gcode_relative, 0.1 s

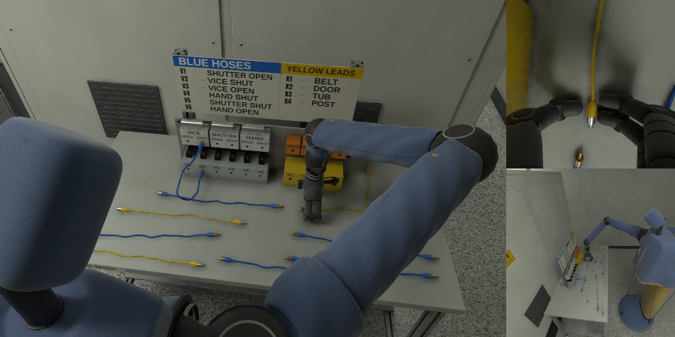R 781 -347 2, 0 0 -100, -98 -18 0, 22, tips 0 -23 158, 15 22 160, -15 21 159. Base. Camera -105 -270 1073, 70 10 -71, 14 -99 0

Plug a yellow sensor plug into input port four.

G91 G1 X0.3 Y-0.1 Z0.4 A0.0 B0.0 C0.0 S17.5
M100 (thumb) 0.0 4.2 0.4
M100 (index) 0.0 -4.6 0.7
M100 (middle) 0.0 -4.9 0.8
